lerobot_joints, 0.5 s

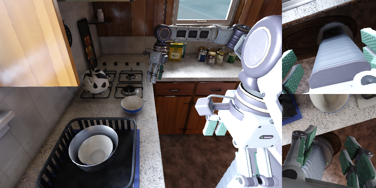R joints 30 104 -23 106 109 -86 46, 456 -538 257, 11 11 -99, -58 -80 -15, 56. L joints 100 23 -67 116 -69 110 -82, 352 -7 355, 0 0 -100, 0 -100 0, 112. Torso joints 406. Camera 530 166 643, 0 -82 -58, -100 0 0
{"right_j1.pos": 29.7, "right_j2.pos": 104.5, "right_j3.pos": -22.9, "right_j4.pos": 106.1, "right_j5.pos": 109.2, "right_j6.pos": -86.1, "right_j7.pos": 45.8, "right_grip.pos": 50, "left_j1.pos": 99.7, "left_j2.pos": 23.4, "left_j3.pos": -67.0, "left_j4.pos": 115.7, "left_j5.pos": -69.4, "left_j6.pos": 109.6, "left_j7.pos": -82.3, "left_grip.pos": 100, "t1.pos": 406.4}

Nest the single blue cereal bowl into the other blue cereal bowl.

{"right_j1.pos": 25.0, "right_j2.pos": 99.0, "right_j3.pos": -29.7, "right_j4.pos": 98.0, "right_j5.pos": 103.7, "right_j6.pos": -72.6, "right_j7.pos": 57.0, "right_grip.pos": 40, "left_j1.pos": 99.7, "left_j2.pos": 23.4, "left_j3.pos": -66.9, "left_j4.pos": 115.7, "left_j5.pos": -69.4, "left_j6.pos": 109.6, "left_j7.pos": -82.3, "left_grip.pos": 100, "t1.pos": 406.4}
